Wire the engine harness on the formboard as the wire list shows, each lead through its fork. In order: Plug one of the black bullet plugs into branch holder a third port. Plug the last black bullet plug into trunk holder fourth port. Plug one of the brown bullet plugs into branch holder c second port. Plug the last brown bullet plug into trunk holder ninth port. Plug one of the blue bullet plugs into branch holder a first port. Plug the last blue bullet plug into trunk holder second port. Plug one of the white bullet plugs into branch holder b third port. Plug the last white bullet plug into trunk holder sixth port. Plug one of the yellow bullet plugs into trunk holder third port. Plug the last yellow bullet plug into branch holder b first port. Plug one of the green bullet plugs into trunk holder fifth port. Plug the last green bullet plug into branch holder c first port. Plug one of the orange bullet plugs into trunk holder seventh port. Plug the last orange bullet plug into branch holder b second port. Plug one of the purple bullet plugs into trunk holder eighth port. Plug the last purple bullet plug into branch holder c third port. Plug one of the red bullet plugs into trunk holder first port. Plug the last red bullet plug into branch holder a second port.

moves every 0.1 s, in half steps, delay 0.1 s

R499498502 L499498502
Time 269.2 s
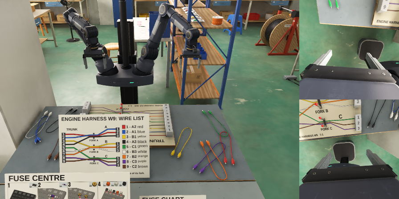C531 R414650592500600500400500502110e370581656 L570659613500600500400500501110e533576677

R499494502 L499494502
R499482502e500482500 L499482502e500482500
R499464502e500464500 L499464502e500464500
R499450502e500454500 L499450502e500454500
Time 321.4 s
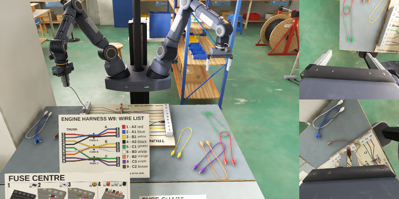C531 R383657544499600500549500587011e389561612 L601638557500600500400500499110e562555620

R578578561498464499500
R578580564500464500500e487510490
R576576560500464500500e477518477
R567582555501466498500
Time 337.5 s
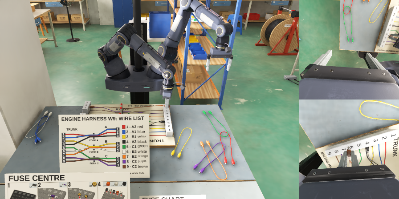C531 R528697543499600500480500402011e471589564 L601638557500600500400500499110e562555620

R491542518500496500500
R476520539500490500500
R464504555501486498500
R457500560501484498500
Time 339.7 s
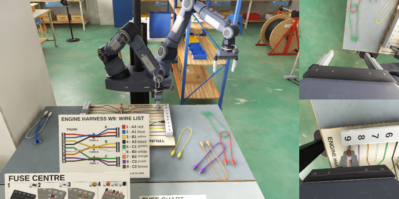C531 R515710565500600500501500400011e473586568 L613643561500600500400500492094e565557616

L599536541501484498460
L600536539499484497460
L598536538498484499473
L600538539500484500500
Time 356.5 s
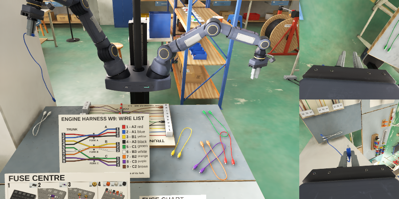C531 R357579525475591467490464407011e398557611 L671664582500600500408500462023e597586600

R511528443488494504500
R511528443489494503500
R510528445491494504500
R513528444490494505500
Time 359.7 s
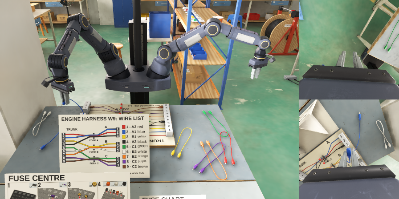C531 R393659499496600505416494554011e403573571 L671664582500600500408500462023e597586600

R541556490495566497500
R543560484495564497500
R546570479497562498500e523530462
R547574477496560500500e525534459
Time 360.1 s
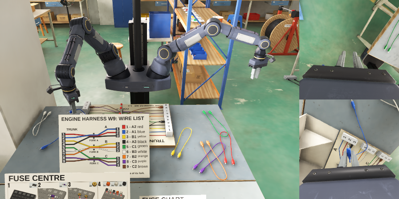C531 R402672496499600503451497587011e408576565 L671664582500600500408500462023e597586600

R544578477496558500500
R538590479496554500500
R526600481496544500500
R509606489497530501500
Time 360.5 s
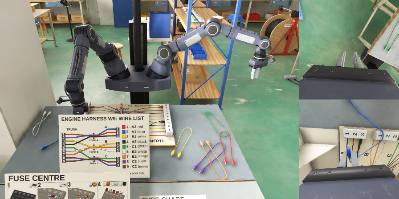C531 R411690491500600501489499599011e414585556 L671664582500600500408500462023e597586600

R496596495497516501500
R491576499
R491550499
R495524501
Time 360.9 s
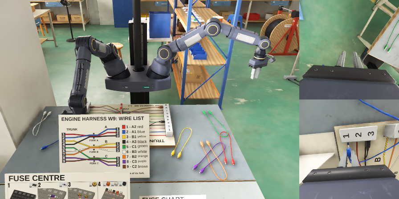C531 R411709490499600500500500600011e416598548 L671664581500600500407500462023e597586600

hold
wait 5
R497498501
hold
hold
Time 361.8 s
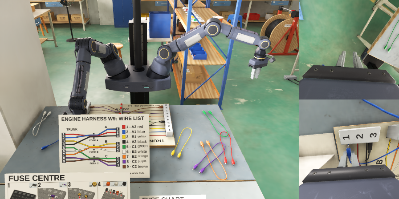C531 R411710490499600500499500600011e416598548 L671664582500600500408500462023e597586600

R499498502
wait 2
R500494500
R501492498
R497492498500502500500
R490496501
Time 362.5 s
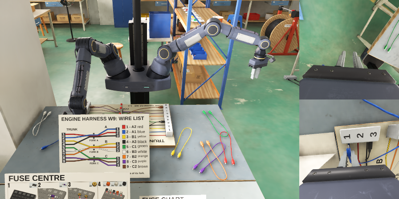C531 R411709489499600500500500600011e416598548 L671664582500600500408500462023e597586600

R485500502
R485500502
R483500501
R480498502
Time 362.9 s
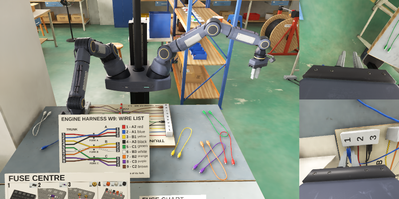C531 R409709489500600500500500600011e414599548 L671664582500600500408500462023e597586600

R473498502
R473496502
R476496502
hold
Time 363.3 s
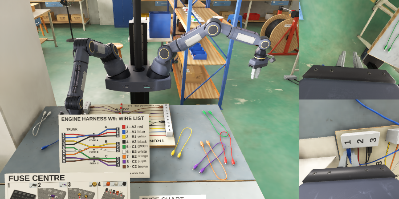C531 R408709489502600501500499600011e413599548 L671664582500600500408500462023e597586600

R486496501
R493496500
R496496502
R499496502
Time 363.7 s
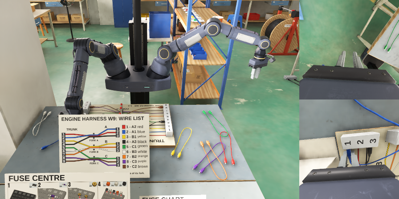C531 R407709489500600500500500600011e413599548 L671664581500600500407500462023e597586600

hold
hold
hold
R499498502500500500500
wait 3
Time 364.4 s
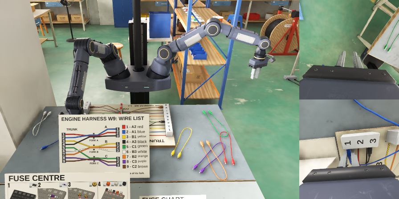C531 R407709489500600500500500600011e414599548 L671664582500600500408500462023e597586600

R499498502
hold
hold
hold
R499498502500500500515
R499498502500500500511
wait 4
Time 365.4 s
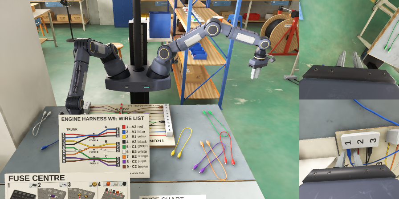C531 R407709489500600501500499600022e414599548 L671664582500600500408500462023e597586600

R497494501
R499474502
R500448500500498500500
R498422503500494500500
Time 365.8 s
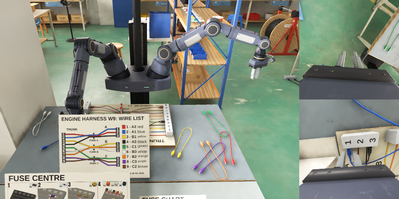C531 R407706489500600500500500600022e414596549 L671664581500600500408500462023e597586600

R490412505500488500500
R466424514500470500500
R441450520500454500500
R419476521500446500500
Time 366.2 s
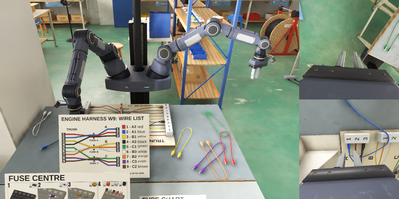C531 R403690490499600500484500599022e410587556 L671664582500600500408500462023e597586600

R413496513501446498500
R405504494501450498500
R400504477500456500500
R398508468500462500500
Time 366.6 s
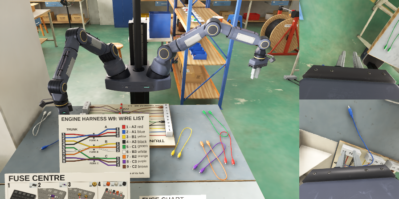C531 R385689491500600500449500586022e398592557 L671664582500600500408500462023e597586600

R400516465500466500500
R410532471500468500500
R428542480499472502500
R446540489499478502500
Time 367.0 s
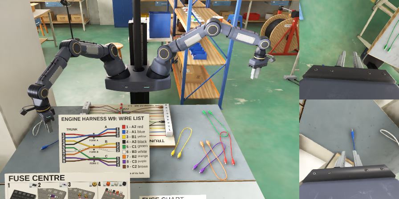C531 R367692484500600501431500573022e392605553 L671664582500600500408500462023e597586600

R466526494499486502500
R484514500500492500500
hold
R499498502
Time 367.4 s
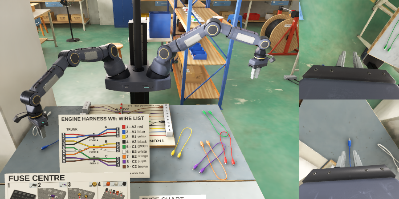C531 R359699483500600501423499564022e389617551 L671664582500600500407500462023e597586600

hold
hold
R499504502
R497524501500508500500
R496546500500514500500
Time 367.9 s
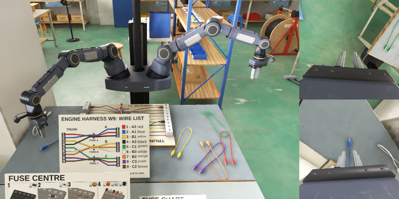C531 R359699482500600501423499564022e389617551 L671664582500600500408500462023e597586600

R494560499498514499500
R494560499497512501500
R496554500
R497542501500502500500
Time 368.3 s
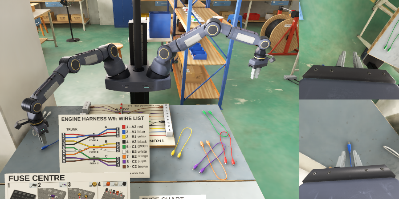C531 R358712482499600500430499571022e389628549 L671664582500600500408500462023e597586600

R499536502
R499528502
R498514503
R498506503
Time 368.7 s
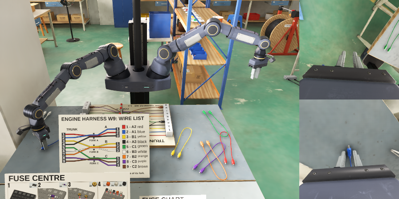C531 R358719482500600501430499572022e389635549 L671664582500600500408500462023e597586600

hold
hold
hold
R499498502500500500478
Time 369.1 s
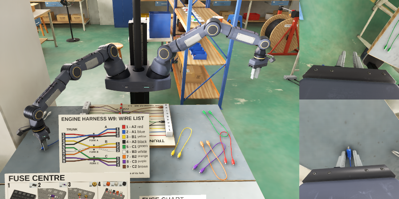C531 R357719482500600500430499572022e389636549 L671664582500600500408500462023e597586600

hold
R501498503
hold
hold
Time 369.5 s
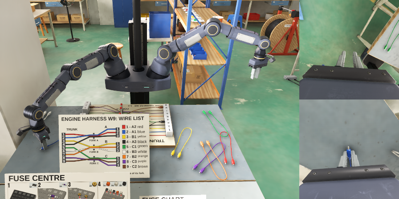C531 R357719482500600501430499572012e389636549 L671664582500600500408500462023e597586600

hold
R499486502
R499462502
R502430508
R510404518500496500500
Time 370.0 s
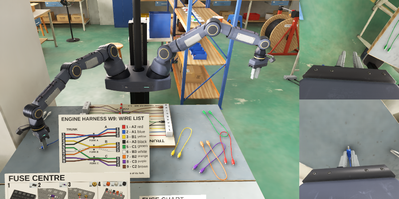C531 R357714482500600500430499572011e389627550 L671664581500600500408500462023e597586600

R524392531500490500500
R539396544500486500500
R553404555501480498500
R561412565501472498500
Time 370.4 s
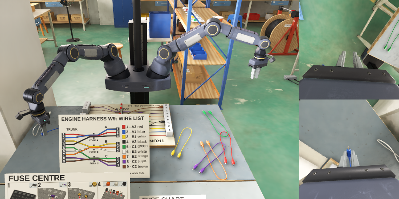C531 R363693488499600500425499566011e390599558 L671664582500600500408500462023e597586600

R553410555501466498500
R528402531503460499500
R499392502503454499500
R472396474501456498500
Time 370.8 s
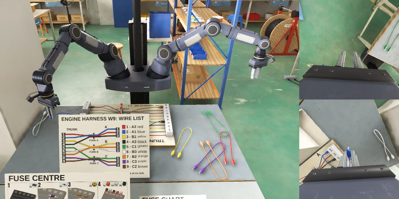C531 R372673497499600500410499544011e392583567 L671664582500600500408500462023e597586600

R458402458500458500500
R458412458500462500500
R463416461500464500500
R484424472500462500500
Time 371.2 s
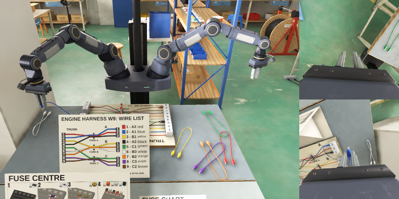C531 R365652489500600500401500516011e392591562 L671664581500600500407500462023e597586600

R506428478500456500500
R531440488502454501500
R553460502502456501500
R570472512500458500500
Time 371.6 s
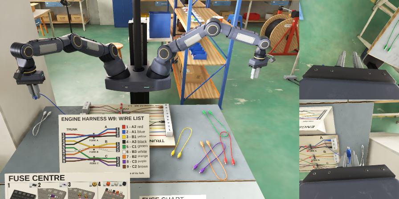C531 R368639485499600500401499485011e396593557 L671664581500600500408500462023e597586600

R587476522498458499500
R602480529500456500500
R611482532500452500500e519438549
R611486532501452498500
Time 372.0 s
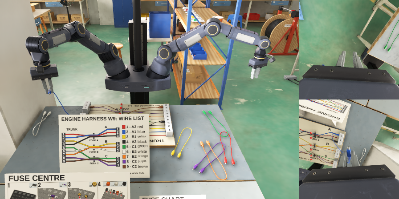C531 R387634489499600500411499455011e401577568 L671664582500600500408500462023e597586600

R614486532501452498500
R614484532500452500500
R611484532500454500500
R613484533501452498500
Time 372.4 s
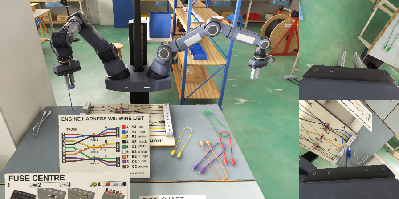C531 R411631496499600500432499426011e405569575 L671664582500600500408500462023e597586600

R611484532501452498500
R610484531501452498500
R610484531500452500500
R610482531500452500500
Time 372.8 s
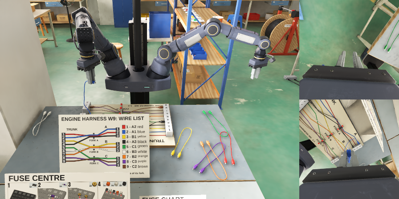C531 R436628502499600500462499407011e411566577 L671664582500600500408500462023e597586600

R610486531501454498500
R613492533501454498500
R609502536500456500500
R612512542500456500500
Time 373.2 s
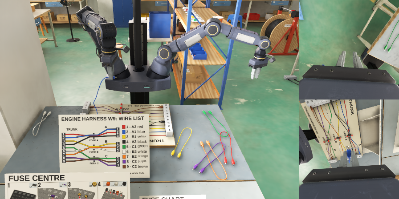C531 R456626507499600500491500400011e416566575 L671664582500600500408500462023e597586600

R611524544501458498500
R609534545501462498500
R601544545500466500500
R599550546498470499500
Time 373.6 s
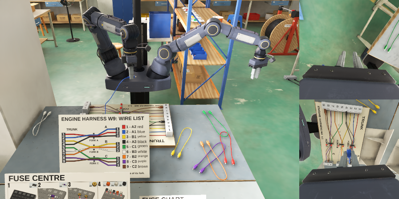C531 R483632517499600500524500403011e428567571 L671664582500600500408500462023e597586600

R597562545499478497500
R586574540501490498500
R582586535500496500500
R576588529
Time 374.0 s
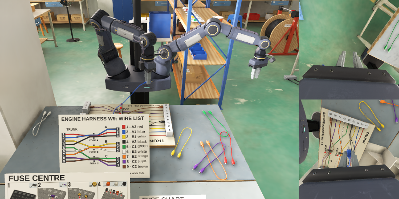C531 R503646526499600500537501407011e440572567 L671664582500600500408500462023e597586600

R565586528e554538472
R555586529
R544588524
R535590519
